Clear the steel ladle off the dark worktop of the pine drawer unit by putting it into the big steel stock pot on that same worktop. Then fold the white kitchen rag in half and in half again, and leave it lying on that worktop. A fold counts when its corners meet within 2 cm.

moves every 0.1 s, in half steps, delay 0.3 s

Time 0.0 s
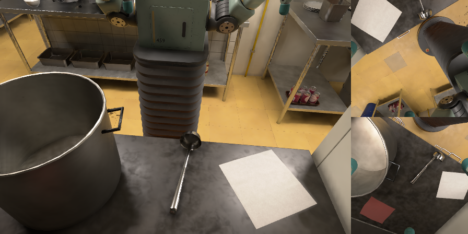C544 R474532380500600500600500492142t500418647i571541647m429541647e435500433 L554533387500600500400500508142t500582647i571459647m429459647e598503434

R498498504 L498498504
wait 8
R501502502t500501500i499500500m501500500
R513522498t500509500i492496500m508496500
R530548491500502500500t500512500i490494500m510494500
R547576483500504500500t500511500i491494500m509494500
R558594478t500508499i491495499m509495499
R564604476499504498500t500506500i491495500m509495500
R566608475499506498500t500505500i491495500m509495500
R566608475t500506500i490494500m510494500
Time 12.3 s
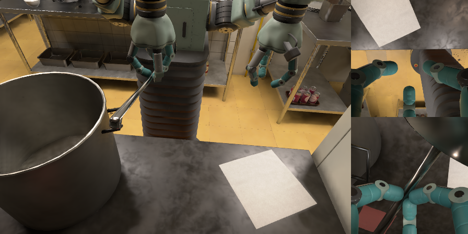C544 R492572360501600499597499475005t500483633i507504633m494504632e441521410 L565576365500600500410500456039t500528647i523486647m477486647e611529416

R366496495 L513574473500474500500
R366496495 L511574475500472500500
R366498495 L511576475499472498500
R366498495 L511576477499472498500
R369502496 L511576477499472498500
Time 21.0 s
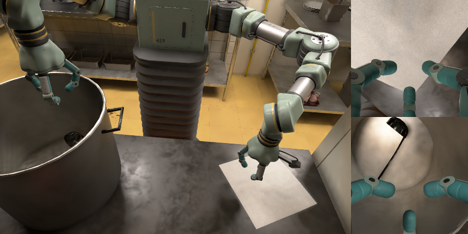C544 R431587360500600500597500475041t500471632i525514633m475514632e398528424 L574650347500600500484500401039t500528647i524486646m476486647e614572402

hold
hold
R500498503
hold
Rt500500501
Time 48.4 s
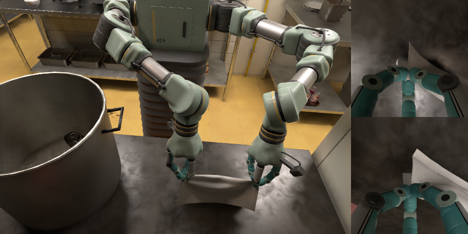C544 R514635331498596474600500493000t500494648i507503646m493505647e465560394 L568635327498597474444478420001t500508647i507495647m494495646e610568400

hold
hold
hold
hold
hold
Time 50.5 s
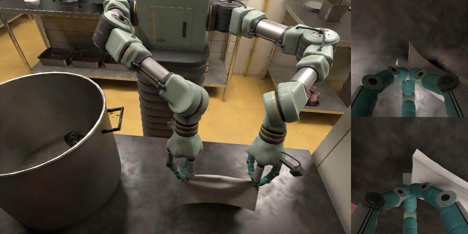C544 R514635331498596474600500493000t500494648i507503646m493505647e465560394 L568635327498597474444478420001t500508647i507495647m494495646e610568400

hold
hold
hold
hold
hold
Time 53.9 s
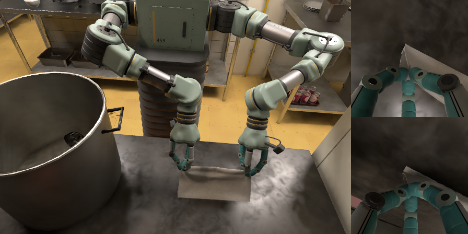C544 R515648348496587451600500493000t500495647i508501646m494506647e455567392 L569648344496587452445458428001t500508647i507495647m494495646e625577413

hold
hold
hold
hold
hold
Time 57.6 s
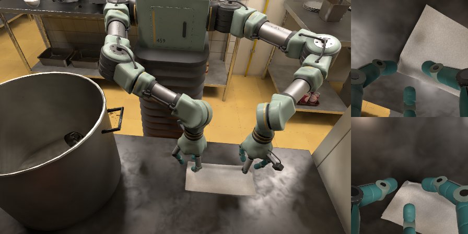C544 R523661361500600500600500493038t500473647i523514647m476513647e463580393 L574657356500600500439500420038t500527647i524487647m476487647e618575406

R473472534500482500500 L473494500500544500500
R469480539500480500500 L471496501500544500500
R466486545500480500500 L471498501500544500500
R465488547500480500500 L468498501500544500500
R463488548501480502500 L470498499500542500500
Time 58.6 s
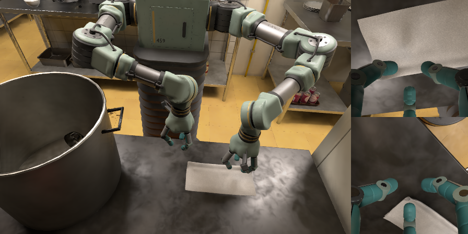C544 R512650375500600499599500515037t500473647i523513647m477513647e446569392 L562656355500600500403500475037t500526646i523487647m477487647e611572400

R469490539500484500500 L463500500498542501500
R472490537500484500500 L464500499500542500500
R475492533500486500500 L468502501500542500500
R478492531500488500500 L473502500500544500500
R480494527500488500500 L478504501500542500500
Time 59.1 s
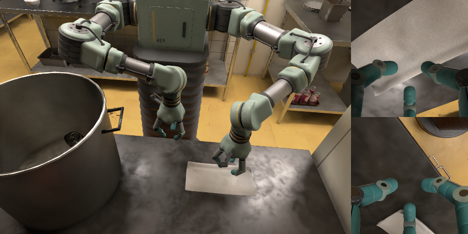C544 R504648384500600500596500529037t500473647i523513647m477513647e438566393 L555656354500600500400500509037t500526646i523487647m477487647e606572397

R481494526500490500500 L483504500500538500500
R484494522501490502500 L488504501500534500500
R485494521500492500500 L494504502500528500500
R487494517500494500500 L497502502500522500500
R491496514500496500500 L498502504500516500500
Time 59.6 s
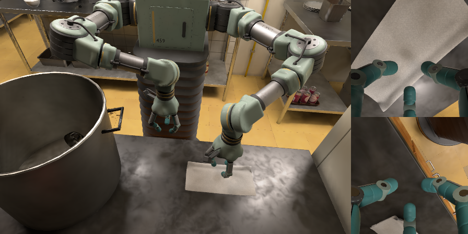C544 R500647390501600499592500538037t500473647i523513647m477513647e433565394 L550657354500600501409500541037t500526646i523487647m477487647e601571394

R493496510 L498500504498512501500
R495496506500498500500
hold
hold
R500498503
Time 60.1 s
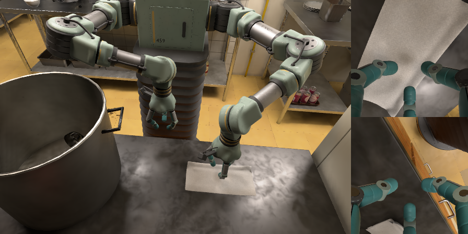C544 R497647393500600500590500543037t500473647i523513647m477513647e431564394 L549659354500600500417500556037t500526646i523487647m477487647e600572394

hold
hold
R501498504
hold
hold
R500498503
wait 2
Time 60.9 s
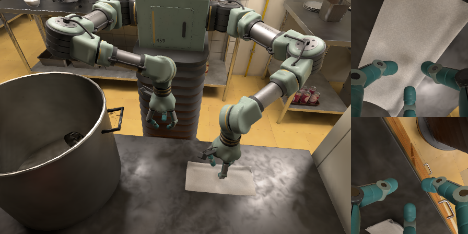C544 R497646393500600500590500543037t500473647i523513647m477513647e431564394 L549659354499600500418499557037t500526646i523487647m477487647e601572394

L499510506
L500524507
L501534509
L500534507
L499528506
L498522504
L498512504
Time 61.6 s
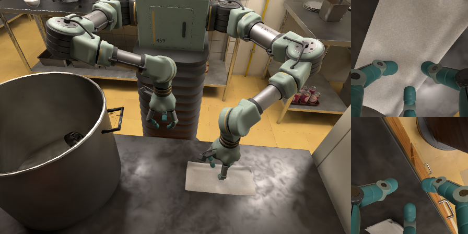C544 R497646393500600500590500543037t500473647i523513647m477513647e431564394 L549662354499600500418499557037t500526646i523487647m477487647e601574394

L498508504
L500508503502500499500
hold
hold
L499506506500498500500
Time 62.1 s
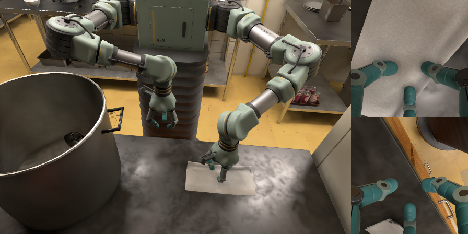C544 R497646394500600499590500543037t500473647i523513647m477513647e431564394 L550666354499600499418500557036t500526646i522487647m477487646e600577394

L499504506500484500500i501500501m501499501
L501502504500468500500
L501502504502450499500
L499502506500436500500i501499500
L499502506500426500500
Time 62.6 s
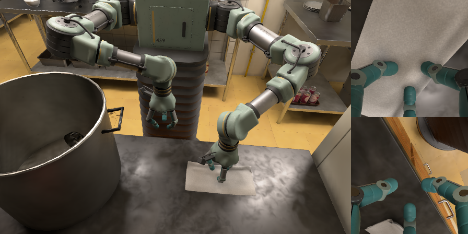C544 R497646393500600500590500543037t500473647i523513647m477513647e431564394 L549666354500600500416500555036t500526646i522487646m477487646e600577394

L499502506500418500500t500501501m498501501
L499500506501414502500
L500500503500412500500m497502501
L500502503500412500500
L500502503500412500500i500499501m497501501
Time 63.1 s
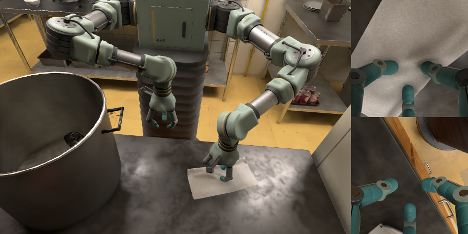C544 R497646393500600500590500543037t500473647i523513647m477513647e431564394 L549666355500600500400500509035t500526647i523488646m480486646e601579394

L501502504500412500500m497501500
L501502504502412499500
L501502504502412499500m497500500
L500502503500412500500t500500499i500498500
L500502503500412500500
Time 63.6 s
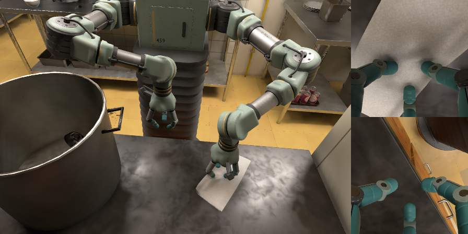C544 R497646393500600499590500543037t500473647i523513647m477513647e431564394 L549666354500600500416499445036t500526647i523487647m478488647e602582395

L499500506500414500500m499499500
L499500506502414499500
L499502506500412500500i501498501m499499501
L500502503500412500500i501498501
L500502503500412500500t500499500i497501500m503501500
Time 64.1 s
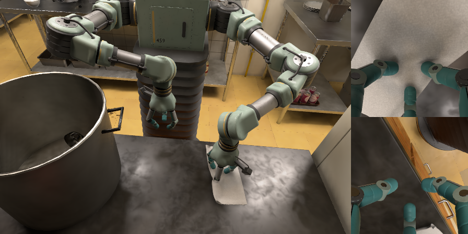C544 R497646393500600500590500543037t500473647i523513647m477513647e431564394 L549666354500600500469500405036t500526646i522487646m476487646e603585396

L500502503502412499500t500495498i493504497m507504497
L500502503502414499500t500493498i491505497m508505497
L500500503500418500500t500496499i495503498m505504498
L498498504500424500500i499500500m501501500
L501500504499434498500t500501501i501499501m499499501
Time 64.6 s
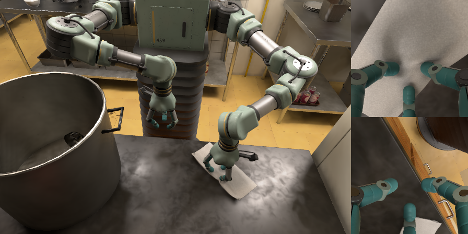C544 R497646394500600499590500543037t500473647i523513647m477513647e431564394 L550666355500600500534500406031t500525646i520489646m479487646e603589397

L499500508500448500500t500502502i502499502m498499502
L496500522500468500500i502499502m497499502
L493502542
L492502560m499499501
L491504573
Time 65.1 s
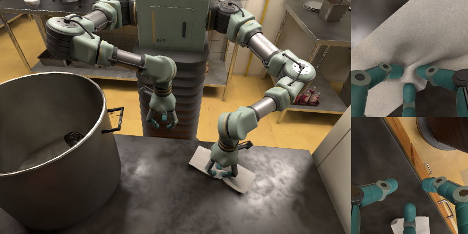C544 R497646393500600500590500543037t500473647i523513647m477513647e431564394 L550667355500600500579500439022t500520645i516491645m484490645e604593398

L492502577
L490502579
L489502574
L490502571
L490502559
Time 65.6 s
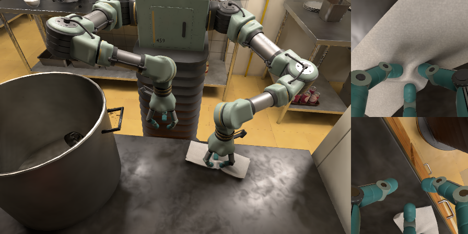C544 R497646393500600500590500543037t500473647i523513647m477513647e431564394 L548666366500600499583500444024t500522646i516491645m482490646e608594401

L494502546
L497502530
hold
hold
hold
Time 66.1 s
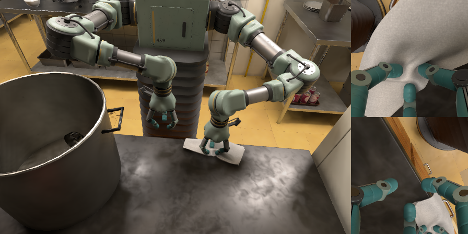C544 R497646393500600500590500543037t500473647i523513647m477513647e431564394 L546666379500600499583500444025t500522646i516491646m482490646e611595403

L499502506502500499500
L500502510502492499500
L501502514502480499500
L500502517500470500500
L500502517500464500500
L501502514500460500500
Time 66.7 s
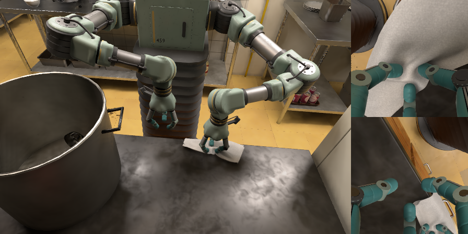C544 R497646393500600500590500543037t500473647i523513647m477513647e431564394 L546666381500600500584500445025t500522646i516491646m482490646e611596404

L500502510502458499500
L499502508502458499500
L497500507502458499500i501499501
L499502506501458502500
L499502506500458500500
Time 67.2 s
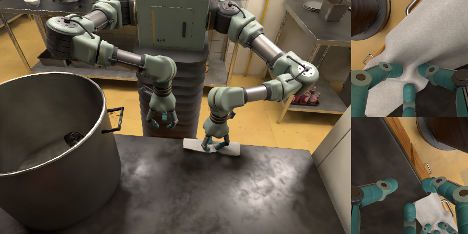C544 R497646393500600500590500543037t500473647i523513647m477513647e431564394 L546666384500600499596500471025t500521646i517491646m482489646e612598405

L499502506500462500500
L499500506500466500500
L499502506500472500500
L498502504500478500500
hold
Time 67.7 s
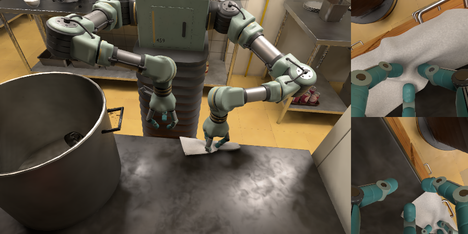C544 R497646393500600500590500543037t500473647i523513647m477513647e431564394 L546666384500600500600500503024t500521646i517491646m483489646e612601406

hold
hold
L500502503500500500500
hold
L498502494500502500500t500501501i502498501m498500501
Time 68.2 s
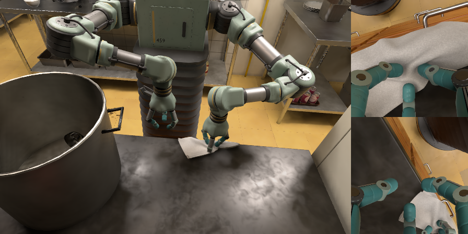C544 R497646393500600500590500543037t500473647i523513647m477513647e431564394 L546666384500600500598500518024t500521646i517491646m483489646e612603407

L496502478502506499500t500505501i505496501m495498501
L495502462500510500500t500508501i508494501m492497501
L495502452500514500500t500508501i508494501m492496501
L494502447500514500500t500507500i507495500m492496500
L494502447500514500500t500506500i506495500m493497500
L493502449500518500500t500506501i506495501m493497501
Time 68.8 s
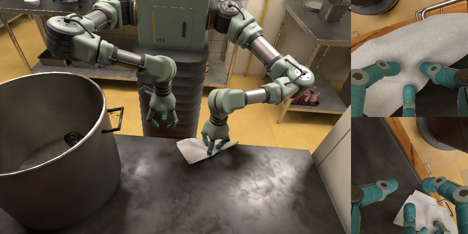C544 R497646394500600499590500543037t500473647i523513647m477513647e431564394 L546666380500600500599500515033t500526646i521488646m479487646e611603406

L495500452498524501500m493497501
L494500455497530500500t500503501i502498501m497498501
L494500457497534500500t500497499i495502499m504503499
L492500459500538500500t500492498i489506497m511506497
L492500459500538500500t500489497i485508495m515508495
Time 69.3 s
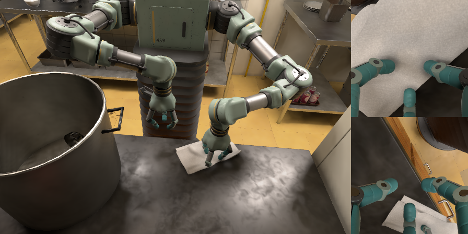C544 R497646393500600500590500543037t500473647i523513647m477513647e431564394 L545666369500600500600500502045t500530646i527485646m473485646e607601402

L492498464500536500500i489506496m510506497
L492496469497530500500t500497500i496502499m504502500
L495496479498522501500t500500501i501499502m499499502
Lt500502502i503498503m497498503
Li503498502m497498502
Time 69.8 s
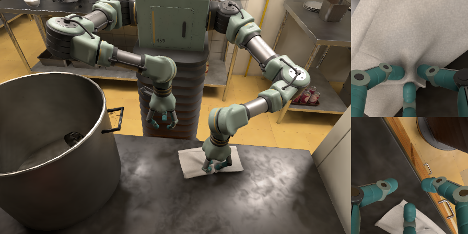C544 R497647393500600500590500543037t500473647i523513647m477513647e431564394 L544667359500600501597500475017t500519643i513492642m487492642e602598398

Li503499502m497499502
Lt500501501m498499501
Lt500502501i502499501m498499501
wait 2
Rt500493500i506503500m494503500 L498500501t500504502i504498502m496498502
Rt500485500i513507500m487508500 L498502501t500522506i520489506m480489506
Rt500478500i519511500m480511500 Lt500545506i542476505m457476505
Rt500475500i523513500m477513500 Lt500557500i550471500m450471500
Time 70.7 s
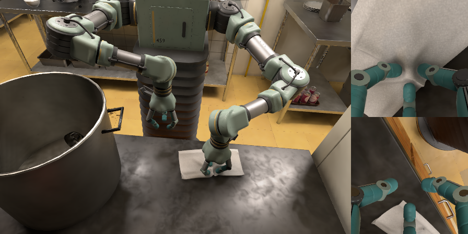C544 R497646393500600500590500543037t500473647i523513647m477513647e431564394 L543666357500600500595500468024t500521645i517490645m483490645e601597397

Rt500474500i524514500m476514500 Lt500551494i548472494m453473494
R502500499t500474500i524514500m476514500 L500510507502500499500t500529491i540475487m475485492
R510500497t500476500i522513499m478513499e513498498 L501484504t500507497i524485487m493496497
R521500495500498500500 L500456503497502500500t500498501i510494494m501501500
R533502491500496500500m493504499 L499446496497510500500i494504503
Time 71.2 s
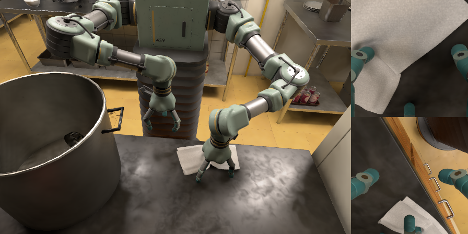C544 R497646394500600499590500543097t500442647i549528647m451528647e431564394 L543666357500600500595501468134t500577649i563464650m435462649e600597397

R543504488 L499452486500522500500t500497501i488507507
R552508483500494500500 L500468480500532500500
R558508478500494500500 L500480480500540500500i494503503
R562508477500494500500 L502490482500544500500
R564508479500494500500 L502494482500544500500
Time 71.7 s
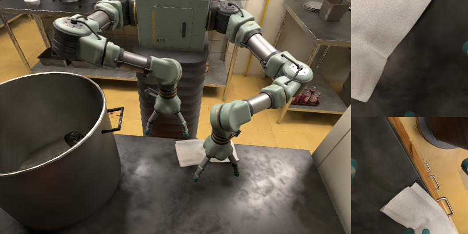C544 R503647391500600500590500545142t500418647i571541646m429541646e437564393 L543659356500600500593500463142t500583646i577456644m428459646e601592396

R562508480499494498500 L500496480499544498500
R562508480499494498500 L499498478499544498500
R560510481499494498500 L499498478499546498500
R560512484500494500500 L501498477500544500500
R557514486500494500500 L501498477500544500500
